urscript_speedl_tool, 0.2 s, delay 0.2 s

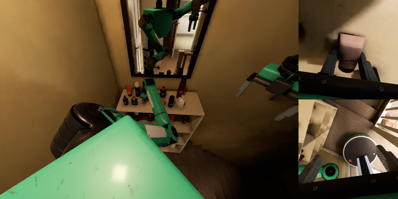R 370 265 235, 3 100 4, 53 2 -85, 110. L -40 657 624, -18 98 12, -56 0 -83, 41. Camera 673, 0 72 70, 100 0 0

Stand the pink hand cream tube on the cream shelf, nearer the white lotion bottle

speedl(in_tool([0.000, 0.000, 0.000, 0.00, 0.00, 0.00]), a=5) # right
rq_move(0) # right
speedl(in_tool([-0.003, 0.002, -0.033, 0.00, 0.00, 0.00]), a=5) # left
rq_move(191) # left
